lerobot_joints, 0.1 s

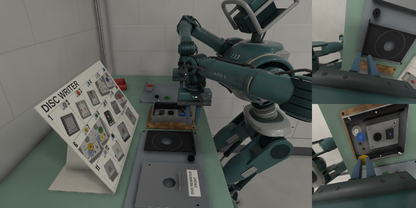R joints 120 -1 -102 97 -61 76 1, 331 89 85, 0 -1 -100, 100 1 0, 12. L joints -31 104 43 132 107 -90 -39, 311 304 78, 0 -1 -100, 100 1 0, 19. Torso joints 301. Base. Camera 385 914 448, 8 -89 -45, -100 -9 -1
{"right_j1.pos": 120.1, "right_j2.pos": -1.2, "right_j3.pos": -102.2, "right_j4.pos": 97.2, "right_j5.pos": -60.8, "right_j6.pos": 75.6, "right_j7.pos": 0.6, "right_grip.pos": 11, "left_j1.pos": -30.5, "left_j2.pos": 103.9, "left_j3.pos": 43.3, "left_j4.pos": 132.3, "left_j5.pos": 107.3, "left_j6.pos": -90.3, "left_j7.pos": -38.5, "left_grip.pos": 18, "t1.pos": 301.3, "forward.pos": 0.0, "left.pos": 0.0, "turn_left.pos": 0.0}

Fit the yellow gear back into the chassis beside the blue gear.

{"right_j1.pos": 119.6, "right_j2.pos": -6.5, "right_j3.pos": -101.1, "right_j4.pos": 92.1, "right_j5.pos": -60.5, "right_j6.pos": 76.0, "right_j7.pos": 1.3, "right_grip.pos": 6, "left_j1.pos": -27.4, "left_j2.pos": 96.9, "left_j3.pos": 41.8, "left_j4.pos": 131.3, "left_j5.pos": 104.2, "left_j6.pos": -96.6, "left_j7.pos": -43.2, "left_grip.pos": 18, "t1.pos": 301.3, "forward.pos": 0.0, "left.pos": 0.0, "turn_left.pos": 0.0}
